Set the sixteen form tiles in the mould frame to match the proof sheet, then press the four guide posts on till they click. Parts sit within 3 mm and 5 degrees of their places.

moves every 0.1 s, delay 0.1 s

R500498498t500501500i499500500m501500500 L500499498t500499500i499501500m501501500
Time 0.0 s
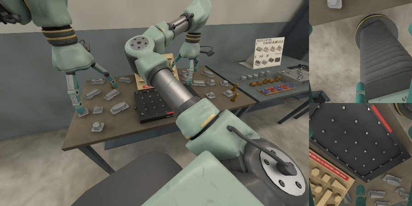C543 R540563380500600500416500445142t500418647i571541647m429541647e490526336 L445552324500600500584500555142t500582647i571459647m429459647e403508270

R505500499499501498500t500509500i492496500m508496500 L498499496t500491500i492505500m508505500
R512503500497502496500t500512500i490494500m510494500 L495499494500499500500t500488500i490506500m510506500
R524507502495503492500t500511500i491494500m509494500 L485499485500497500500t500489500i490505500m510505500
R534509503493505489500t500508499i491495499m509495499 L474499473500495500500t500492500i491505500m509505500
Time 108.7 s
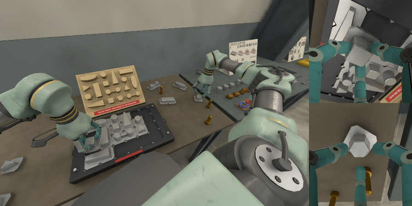C543 R582611399500600500599500484042t500471646i525514646m476514647e604549332 L435595301500600500403500522033t500524645i521488646m479487646e380554263

L558510502500493500500e541509538
L542518501500495499500e531513525
L526524500500497499500e518517513
L511526499
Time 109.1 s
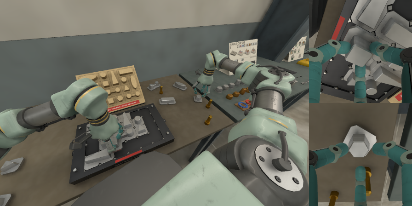C543 R582612399500600500599500484042t500471646i525514646m476514647e604550331 L458600303499600500401499513033t500524645i521488646m479487646e394558277

L503524499
L500516499m532522475
L500509499
hold
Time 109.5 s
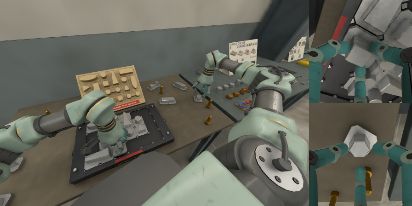C543 R582612399500600500599500484042t500471646i525514646m476514647e604549331 L460609303500600500401500513033t500524645i521488646m479487646e396564278

hold
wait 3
R499498498 L499498498
R497498497
hold
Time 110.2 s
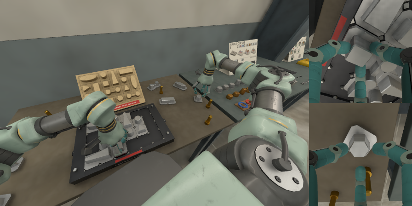C543 R582612399500600500599500484042t500471646i525514646m476514647e604549331 L460609303500600500401500513033t500524645i521488646m479488646e396565278

hold
hold
R500500498 L500499499
R500504498 L501501499500499500500
R500511498 L501503499
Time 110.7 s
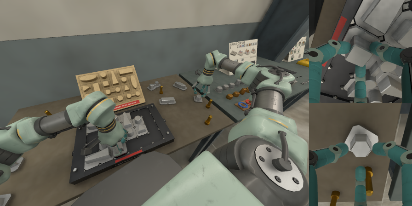C543 R581612399500600500599500484042t500471646i525514646m476514647e604550331 L460609303500600500401500513033t500524645i521488646m479488646e396565277

R500517498 L501505499
R499516499 L500506499
R499511499 L499506498
L499505498501500500500
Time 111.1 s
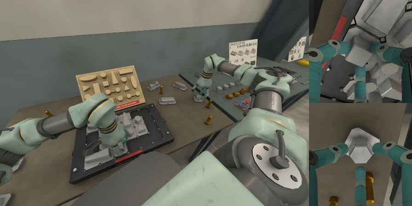C543 R581617398500600500599500484042t500471646i525514646m476514647e604551332 L460611303500600499401500512033t500524645i521488646m479488646e396566277

R500500498 L499504498
hold
hold
hold
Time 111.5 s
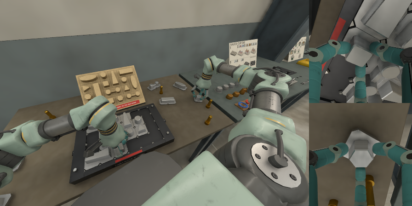C543 R581619399500600500599500484042t500471646i525514646m476514647e604551332 L460613303500600500401500512033t500524645i521488645m478488646e396568277

hold
R500499499t500507500i493496500m507496500 Lt500486494i482511491m518513490
R500500499t500511500i490494500m510494500 L500499498t500501500i499500500m501500500
R500500499500499500500t500511500i490494500m511494500 L500496498t500501500i501499500m499499500
Rt500503500i498499499m502499499 L499491498t500502500i502499500m498499500
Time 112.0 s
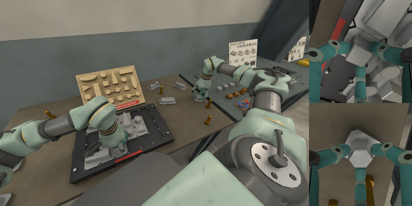C543 R582619399500600500599500484032t500476646i521512647m479512647e604551332 L460613303500600500401500512035t500525646i521488646m478487646e396568277

Rt500510495i485492492m516491491 L494482498500502500500t500503500i503498500m498499500
R500499498t500521488i472484480m529483479 L485474497500506500500t500505500i504498500m496498500
R500496498t500528483i465479472m536479471 L468475495500513500500i504498500m496498500
R498491496500499500500i466480473 L452480492500519500500i503498500m497498500
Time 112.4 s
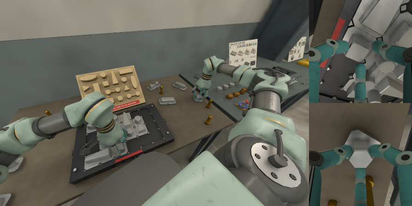C543 R581619399500600500599500485029t500478646i519511646m481511647e604551332 L458608303500600500401500514042t500529646i524486646m475485646e394564276

R492480489500495500500i466481474m535480473 L438489490500525500500
R484468479500490500500 L430495489500528500500t500501501i502499501
R473458466501482500500 L427498489500530500500
R463454455500476500500 L426498489500530500500
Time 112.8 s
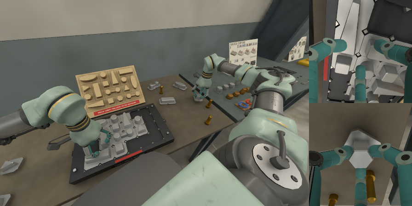C544 R579614396500600500600500491027t500479646i519511646m481511646e606550330 L438603300500600500409500541048t500532646i527484646m472484646e379556262

R456459448500471500500 L427498489500530501500
R453468445499469500500 L427499489500530501500
R450481445499468500500 L427499490500530501500
R449490445499468500500 L427499489500530500500
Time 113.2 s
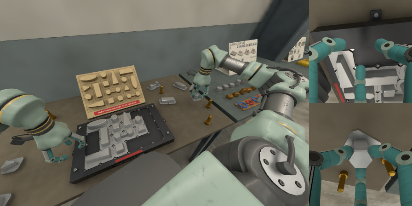C543 R565600379500600501597500523027t500479646i519511646m481511646e610549325 L411603297500600500430500572050t500532647i529483647m472484646e367550242

R447496446499468500500 L426499489500530500500
R447498447499468500500 L426499489500531500500
R445499448499468501500e477489521 L427499489500531501500
R444499449499468501500 L427499490501531501500
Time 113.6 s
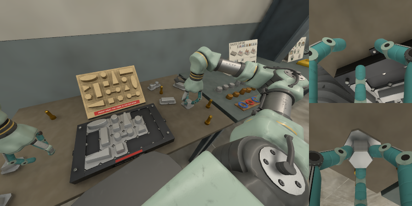C543 R547598360501600501580499559027t500479646i519511646m481511646e608548328 L385603294501600500461501592050t500532647i529483647m472484646e362545227

R443498450499469501500 L427500489500530501500
R442498451499469500500 L428502489500530501500
R441499453499468500500 L434508490500527501500
R440499454499468500500 L444515492501524501500
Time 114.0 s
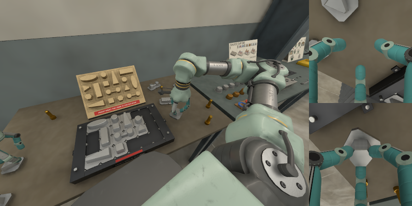C543 R529598345500600501556499583027t500479645i519511646m482511646e596543338 L362603291501600500493500600050t500532647i529483647m472484646e361543220

R440499455499468501500 L461521494500517501500
R439499455499468501500 L477522496500511501500
R438499457499468501500 L491516498
R438499458499468500500 L498510498
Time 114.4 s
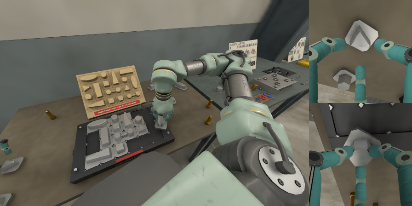C543 R505598327501600501514499599027t500479645i519511646m482511646e571539351 L342610288500600500522500598050t500532647i529483647m472484646e362545221

R439500461499469500500 L501503499
R443502464499471501500
R454508472499477501500
R468515480499484501500
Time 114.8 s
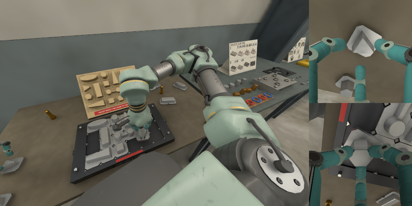C543 R483598314501600500475500597027t500479645i519511646m482511646e539537355 L342613288500600500523500597050t500532647i529483647m472484646e362547220

R484520490499491501500
R494521496
R500516499
R501510499
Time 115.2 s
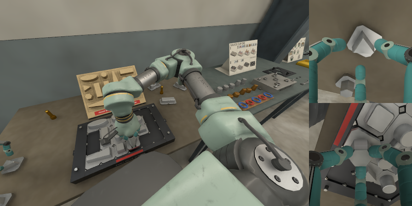C543 R474605309501600499461501592027t500479645i519511646m482511646e527540354 L342613288500600500523500597050t500532647i529483647m472484646e362547221

hold
hold
hold
hold
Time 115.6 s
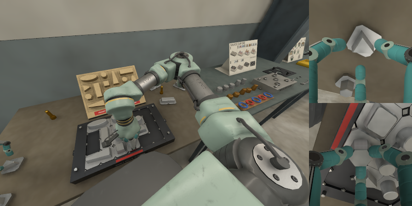C543 R474608308500600499461501592027t500479645i519511646m482511646e527543354 L342613288500600500523500597050t500532647i529483647m472484646e362547220

R502498500
hold
R503498500 L502498500
R504499501 L503498500
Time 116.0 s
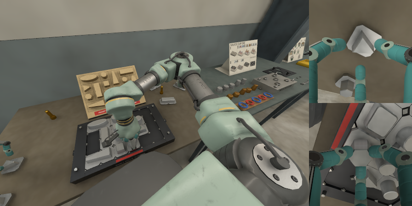C543 R474608308500600499461501592027t500479645i519511646m482511646e527542355 L342613288500600500523500597050t500532647i529483647m472484646e362547220

L504498501
hold
L502498500
hold
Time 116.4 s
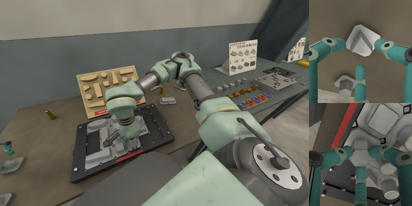C543 R475608309500600499461501592027t500479645i519511646m482511646e528543355 L342613289500600500523500597050t500532647i529483647m472484646e362547221

hold
R502498500 L502501499t500494500i495503500m504502500
R503497500 L503505499
R503499500 L503512499t500494500i495503500m504502500
R502503499 L502517500t500496500i496503500m504502500
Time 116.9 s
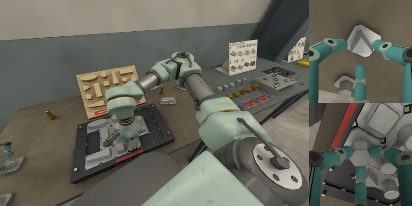C543 R475608309500600499461501592027t500479645i519511646m482511646e528542355 L342614289500600500523500597043t500528647i526485647m474485646e362547221

R501506499 L502516500t500498500i498501500m501501500
R501507499 L502511500t500494498i492505497m507504498
R501505499501500500500 Lt500500499i499501500m502501500
R501504499 Lt500501500
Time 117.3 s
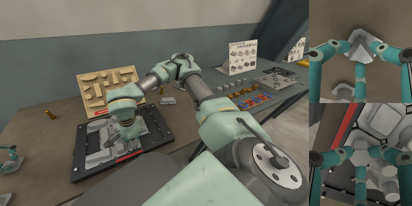C543 R475610309500600499461501592027t500479645i519511646m482511646e528544355 L343620289500600500523500597034t500524647i521488647m477487646e362550221

hold
hold
hold
Rt500520489i474484483m527483481 L501500500t500496500i496502500m503502500
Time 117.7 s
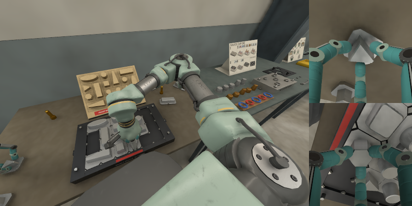C543 R475611309500600500461500592027t500479645i519511646m482511646e527544355 L343620289500600500523500597033t500525646i521488647m479488646e362551221

R501499500t500507497i490494496m510494496 L501501500t500490500i495502500m509505500
R502496500t500499500i501500500m499500500 Li495503500
R503491502500502500500t500498500i502501500m498501500 Lt500495500i495503500m504503500
R506482507500509500500t500498500i502502500m498502500 Lt500499499i498501499
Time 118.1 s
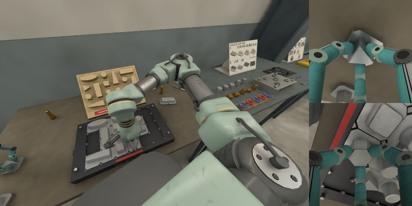C543 R475611309500600500461500592030t500477646i520512646m480512647e527544355 L343621289500600500523500597022t500518647i517490647m484490647e362551221

R509474514500517500500t500497500i503502500m497502500 Lt500488494i485509491m515510491
R515475522500527500500t500496500i504502500m495503500 L503496499t500479488i475515483m526516482
R519481528500534501500t500496500 L505492500t500480489i477513485m524514484
R521490532500539500500t500497500i502501500 L513481504t500479488i476514484m525515482
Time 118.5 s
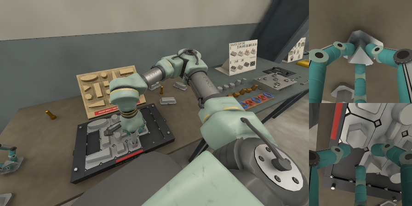C543 R479603315500600500484500599038t500473646i524514646m477514646e534540355 L343621289500600500523500597019t500517646i515491646m485491646e362551221

R522495533500541500500t500498501 L524470509500499500500i475514484m526516482
R522499534500541500500i501501501 L540461515t500479489i475514483
R522499534500541500500 L553460520500498500500t500476487i472516480m529518479
R521499534500541500500 L563467523500498500500t500474484i469518476m532520474
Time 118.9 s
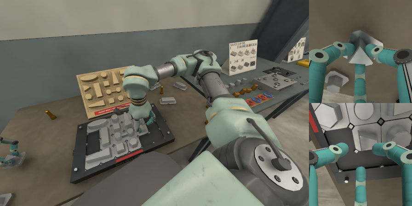C543 R486601327500600500534500594042t500471647i525515647m475515646e548541356 L352611292500600500522500598019t500517646i515491646m485490646e362546222

R521499533501541500500 L567477525500497500500t500471482i466519473m534522471
R521499533501540500500 L568488525500497500500
R521499533500540500500 L568494526500497500500
R521499533500541500500 L569498525500497499500
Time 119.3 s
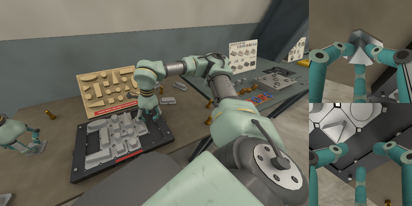C543 R493601339500600500576500565043t500471647i526515647m475515646e560543354 L375604301499600500519500598018t500516646i515491646m485490646e364542230

R521499533500541500500 L569498525500497499500
R521499533501541499500 L568499524e519507545
R521498533501540500500 L567499524500498500500e522508546
R521499533501541500500 L563501523500498500500
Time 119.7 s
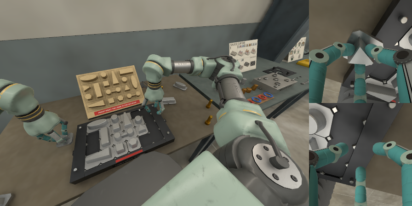C543 R500601351500600500598500519043t500471647i526515647m475515646e570545352 L400604310499600500516500599018t500516646i515491646m485490646e369543245

R520498532500541500500 L556504520500497500500
R520499532500541500500 L541510514
R520498533500540499500 L525514508
R520498532501540499500 L511513503
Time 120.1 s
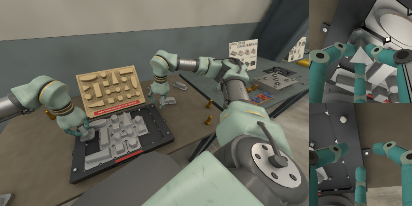C543 R508601363499600499595500468043t500471647i526515647m475515646e576547349 L419606317499600499513501599018t500516646i514492645m485490646e377545259

R519498532501540499500 L504509500501500499500
R520499532501541500500
R520499532500541500500
R520501533501541500500 L500499499i469519474m534523470
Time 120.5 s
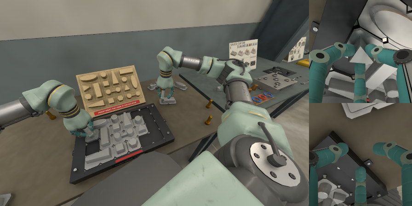C543 R515601376500600500567500425043t500471647i526515647m475515646e580549348 L421610318500600500512500599018t500516646i514492645m485490646e379549261

R520504532501540500500
R518512529501536500500
R515519524500531499500
R510524516500522499500
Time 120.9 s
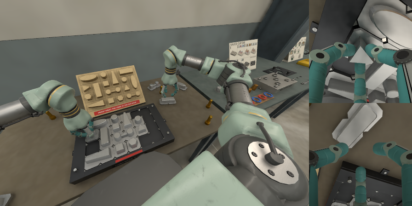C543 R522604388500600500524500403043t500471647i526515647m475515646e581551347 L421610318500600500513500599018t500516646i514492645m485490646e379549261

R506523509500513500500
R503517503501505500500
R501510500
hold
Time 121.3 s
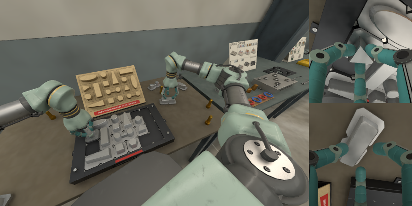C544 R525612391500600499508499400043t500471647i526515647m475515646e580555348 L421610318500600500513500599018t500516646i514492645m485490646e379549261

hold
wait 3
R499498498 L499498498t499471482i469518475m534524470
R498498497 L498499497
hold
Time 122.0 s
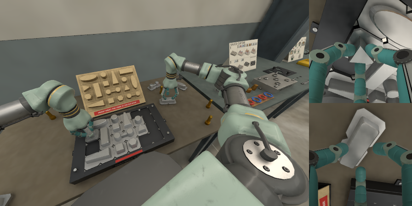C543 R524613391500600500508500400043t500471647i526515647m475515646e580556348 L421610318500600500513500599018t500516646i514492645m485491646e379549261

R498498497
hold
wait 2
R500501498t500495500i504502500m495502500 L500498499500499500500
R500505498t500492500i506504500m493503500
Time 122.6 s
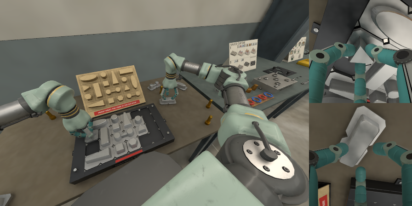C543 R524613391500600500508500400043t500471647i526515647m475515646e580556348 L420610318500600500513500599018t500516646i514492645m485491646e378549261

R500512498 L501500499
R500517499m496502500 L501503499
R500517499500501500500 L500506499t499471481i469518476m534525469
R500511499 L499506499501500500500
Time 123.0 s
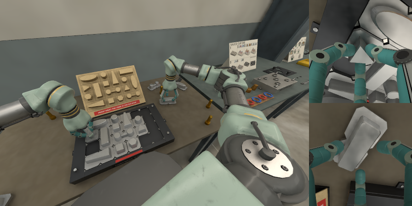C543 R524617391500600500508500400057t500463647i531519647m468518646e580558348 L420611318500600500512500599018t500516646i514492645m485491646e379549261

R500505498 L499505499
L499503499502500499500
hold
hold
